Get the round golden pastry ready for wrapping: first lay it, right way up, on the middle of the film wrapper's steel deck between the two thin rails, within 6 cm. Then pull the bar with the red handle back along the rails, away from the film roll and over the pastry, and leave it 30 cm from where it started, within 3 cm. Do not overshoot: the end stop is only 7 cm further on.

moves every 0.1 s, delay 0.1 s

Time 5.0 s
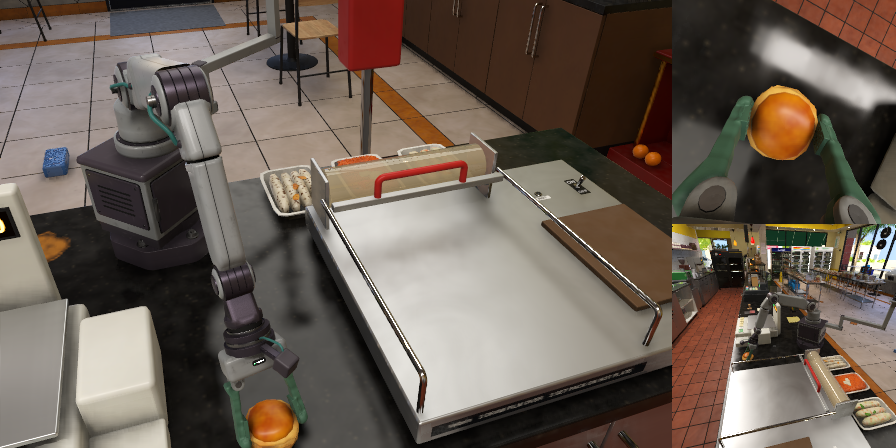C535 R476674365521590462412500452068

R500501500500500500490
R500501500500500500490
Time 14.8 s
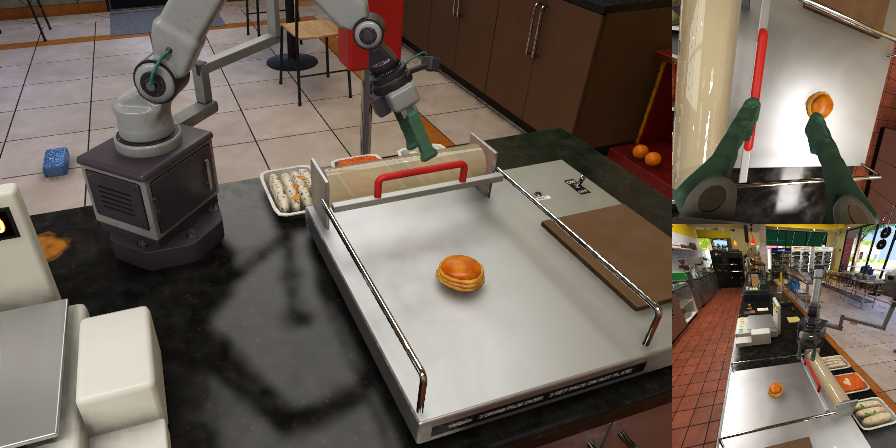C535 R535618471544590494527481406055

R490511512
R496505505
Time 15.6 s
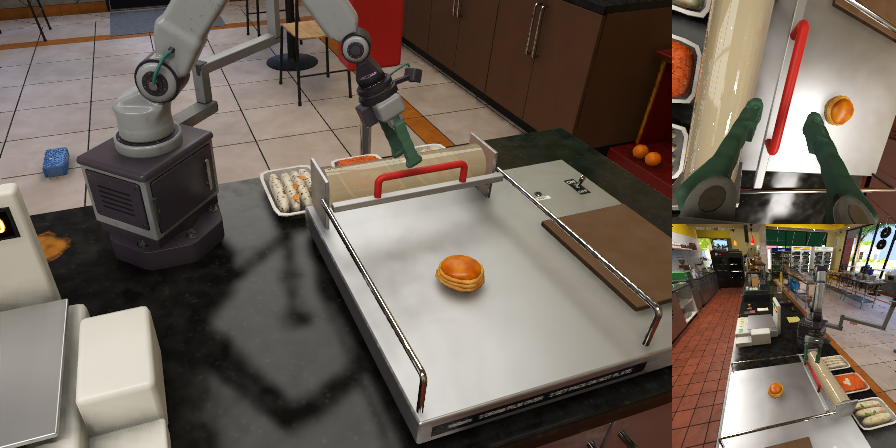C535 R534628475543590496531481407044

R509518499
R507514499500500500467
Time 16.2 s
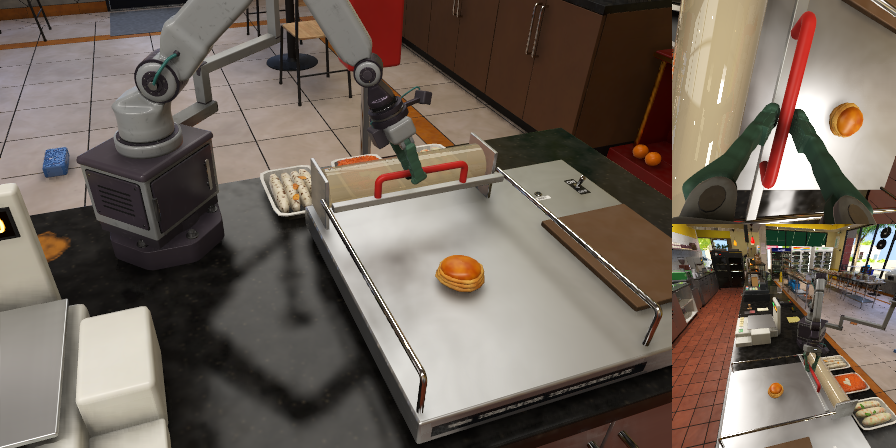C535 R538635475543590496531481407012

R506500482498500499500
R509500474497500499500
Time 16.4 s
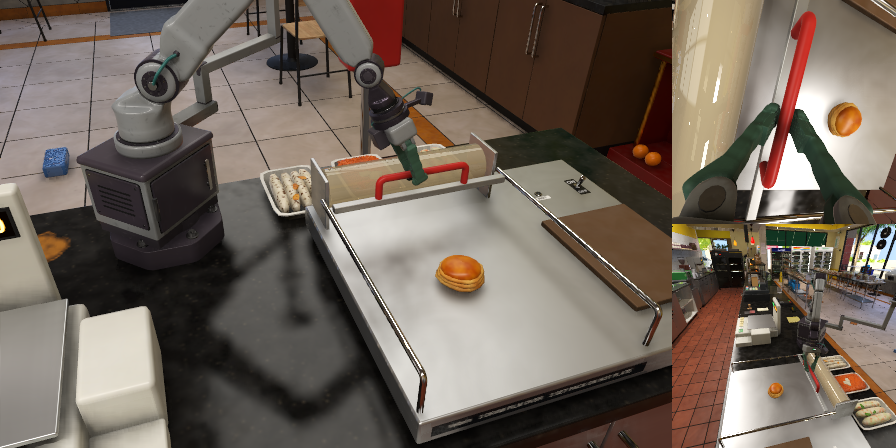C535 R538635472543590495531481407012

R512500466496501500500
R514500460496501500500
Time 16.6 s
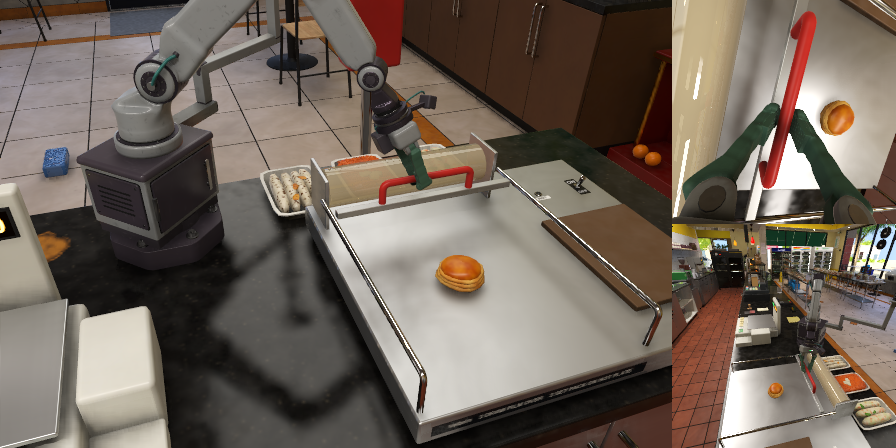C535 R540635466543590494531479407012

R516500455496501499500
R516500454495500499500
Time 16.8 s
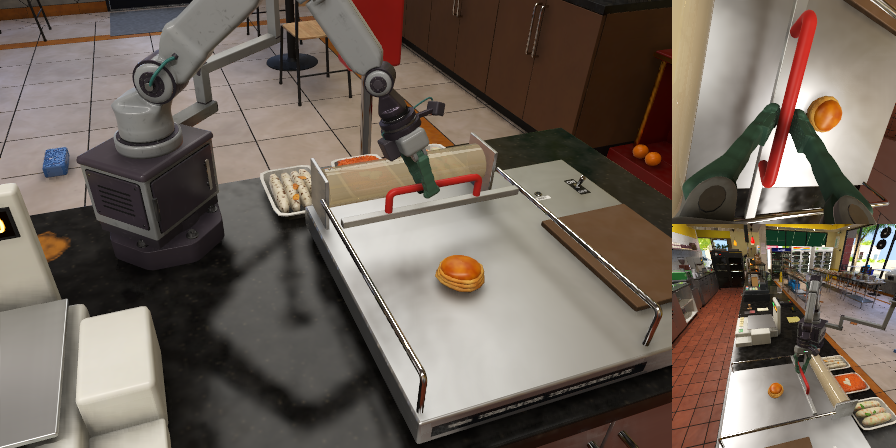C535 R543635458543590491531476408011

R516499454495500499500
R516499453495501499500
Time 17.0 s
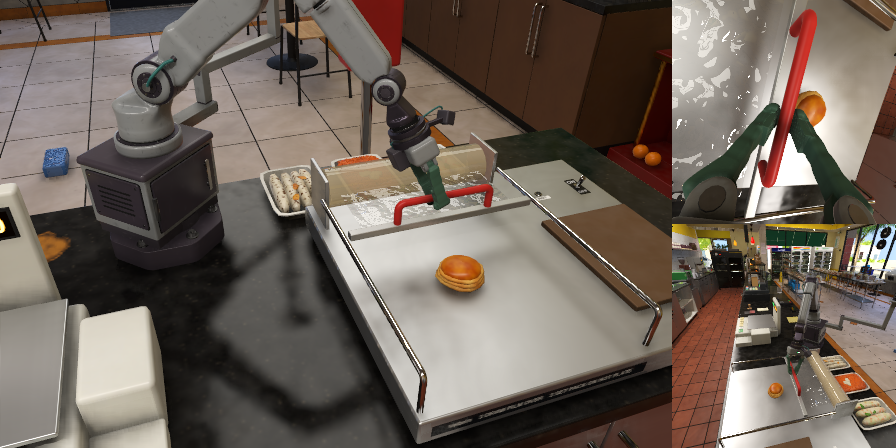C535 R546635448543590488531473409011

R517499453496501499500
R516499454496501499500
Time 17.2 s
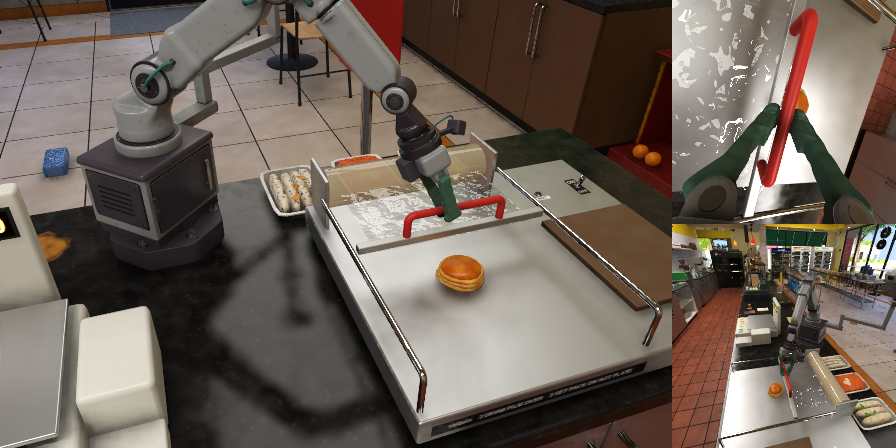C535 R549635438543589485530471409011

R516499455495501499500
R516499455495501500500
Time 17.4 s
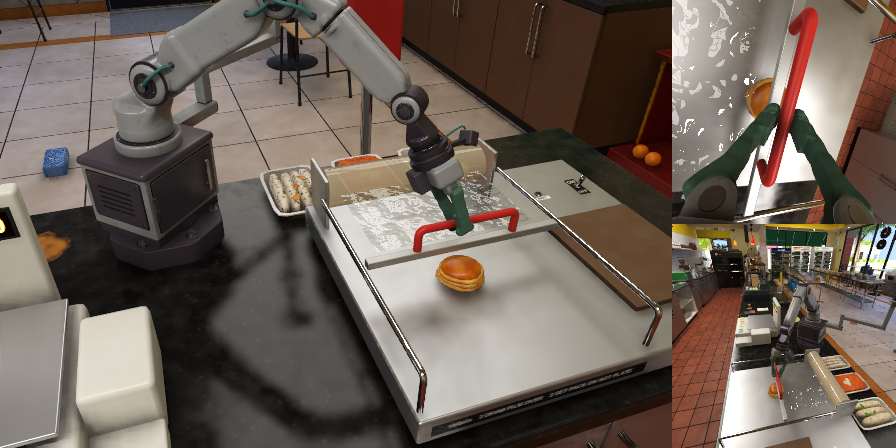C535 R552635428543589483530469410011

R516499457496500500500
R515499460497500499500
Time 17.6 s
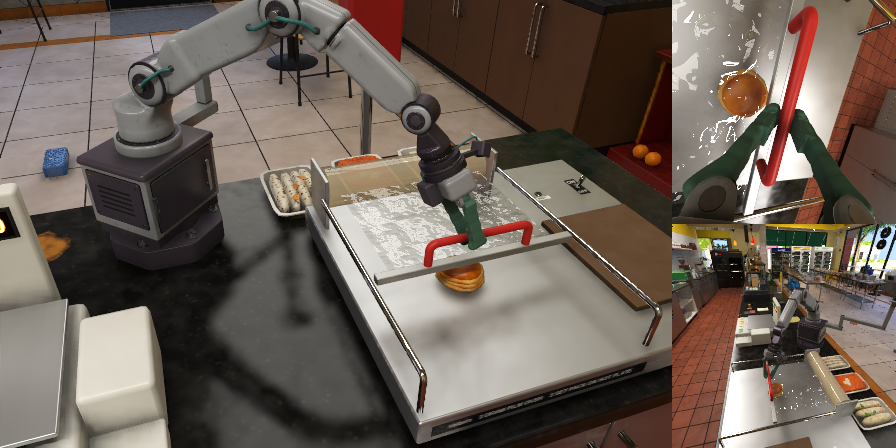C535 R555635419542589480530466411011

R513499467497501499500
R511499473497501499500
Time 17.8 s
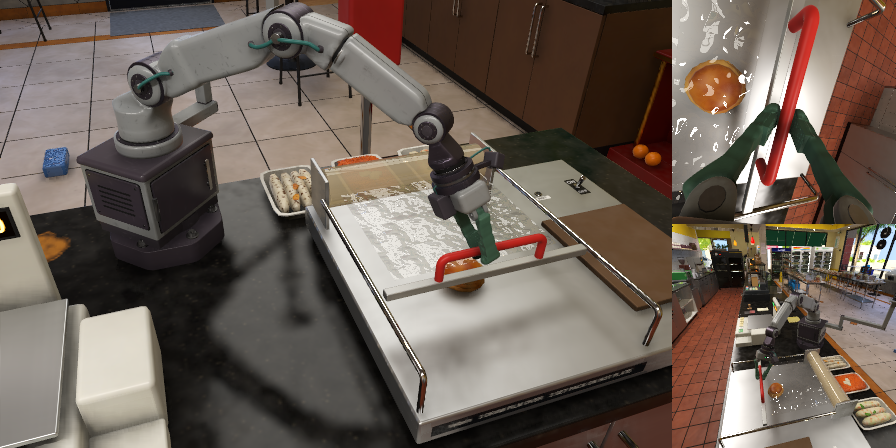C535 R558635411542588479530465411011

R509499480
R507499485
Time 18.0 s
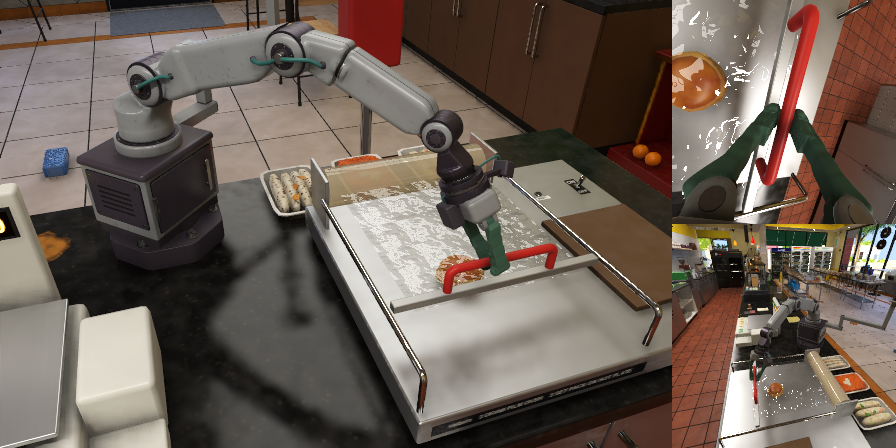C535 R560635405542588477529463412011

R505499493499500499500
R503499498
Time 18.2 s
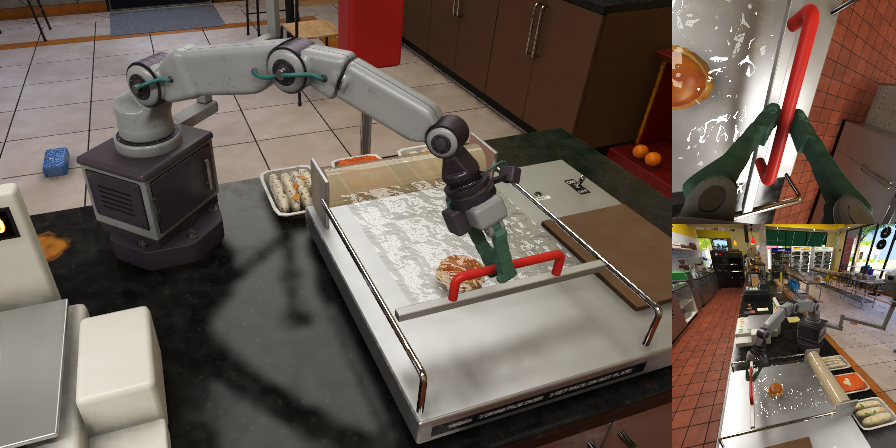C535 R560635403542588477529463412011

hold
hold
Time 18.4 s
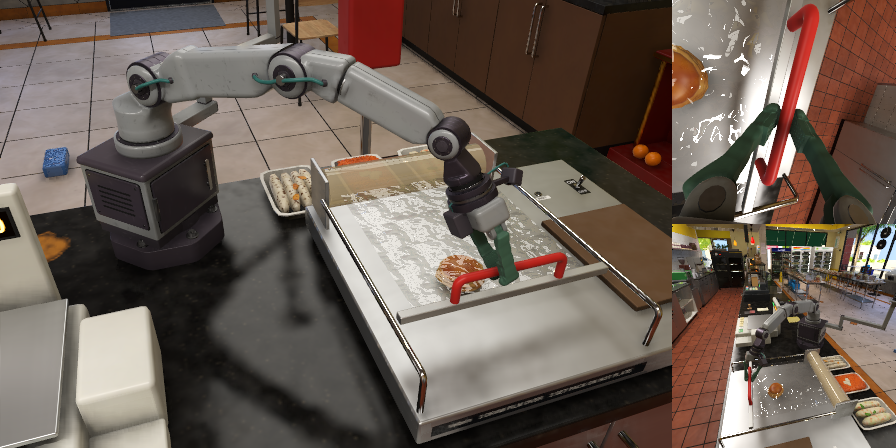C535 R561635402542587476529462412011

R501498502500500500531
R500496502500500500540
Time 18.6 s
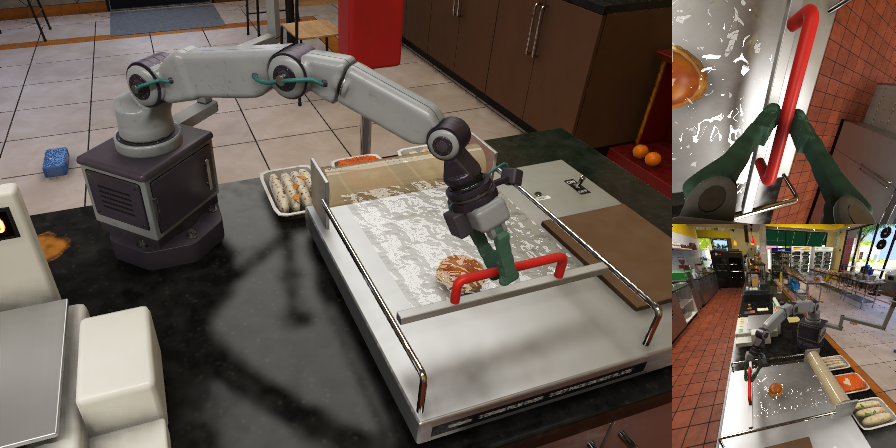C535 R561635402542588476529462412011

R498491504500500499540
R494487505500500500540
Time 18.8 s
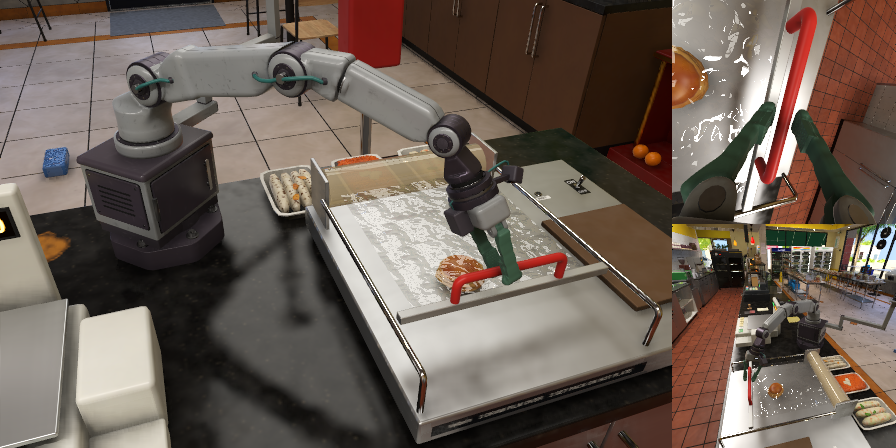C535 R560633403543587476529462412040

R489477507500500500534
R484467509500500500540
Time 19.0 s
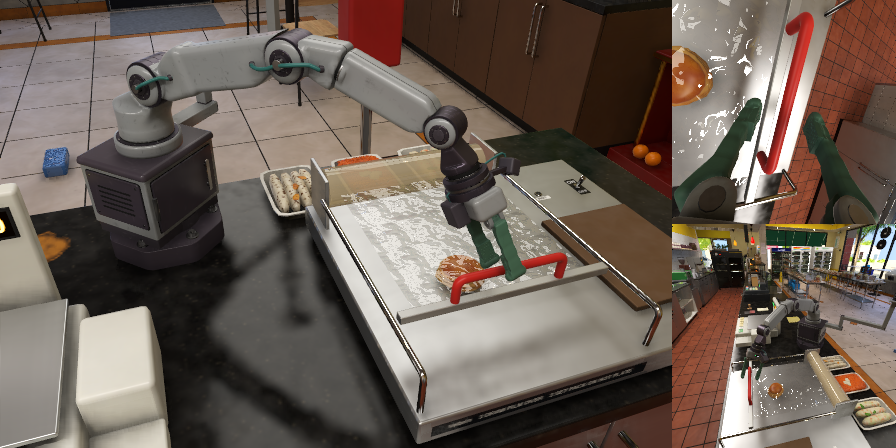C535 R558629404543587476529462412051

R481460510500500500540
R481459510500500501540
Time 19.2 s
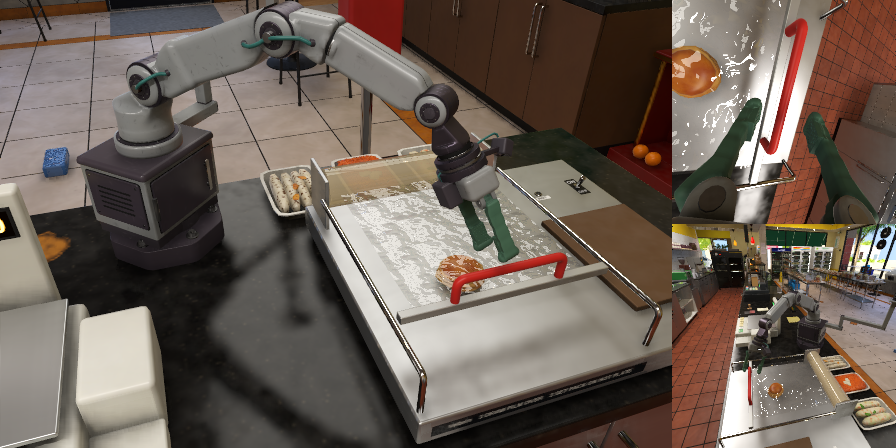C535 R554620406543587476528461412051

R484465508501500501540
R488473507501500500540
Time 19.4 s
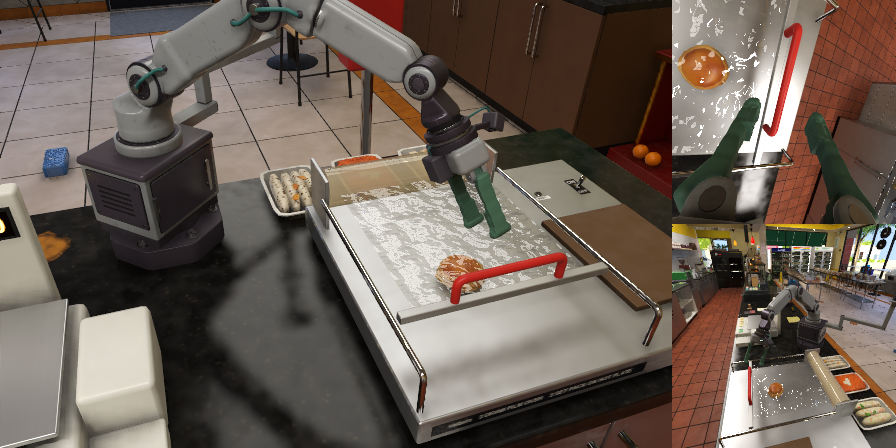C535 R551612408543587476529462412070

R493485504500500500530
hold
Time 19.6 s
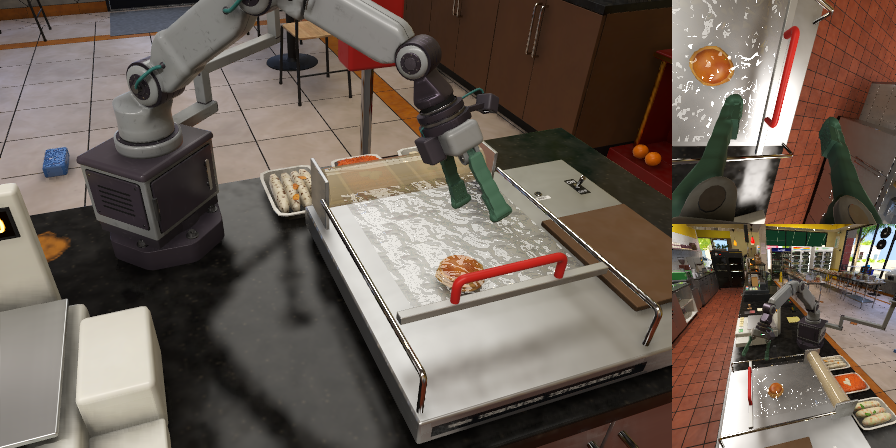C535 R549608409543587476528462412100

hold
hold
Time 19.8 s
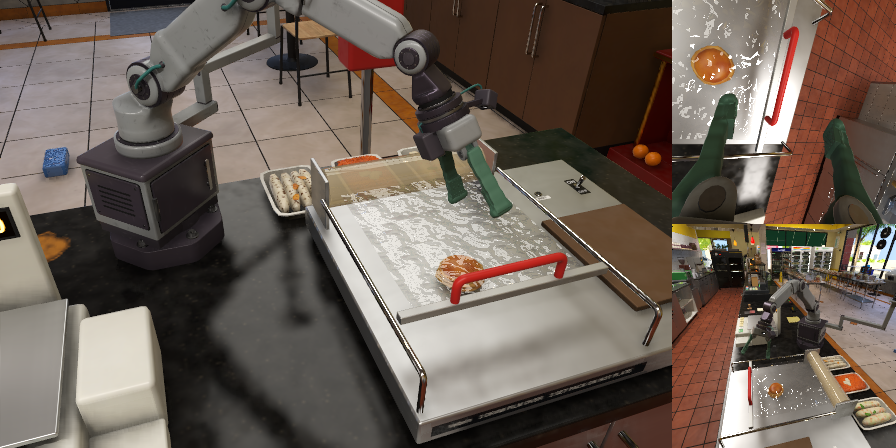C535 R549608409543587476529462412100

hold
hold
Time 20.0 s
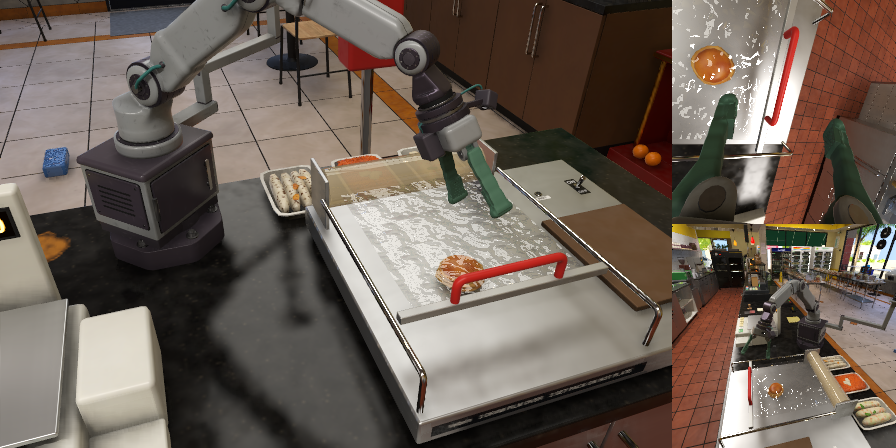C535 R549609409543587476529462412100

hold
hold
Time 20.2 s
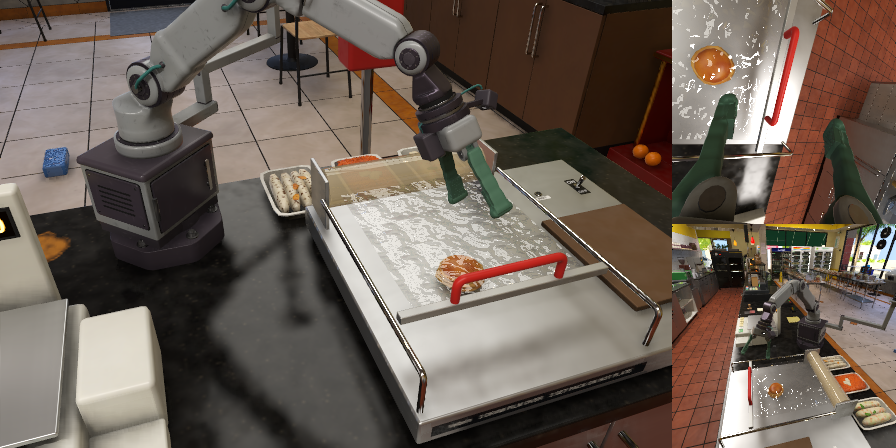C535 R549609409543587476529462412100

hold
hold
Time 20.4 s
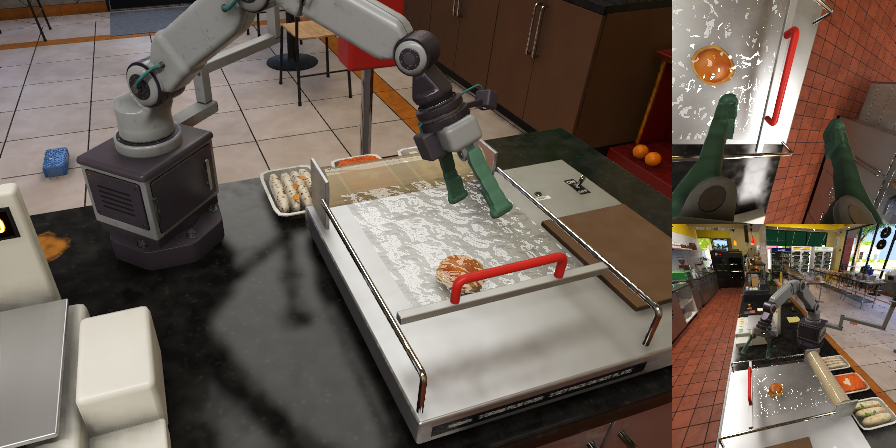C535 R549609409543587476529462412100

hold
hold
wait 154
done
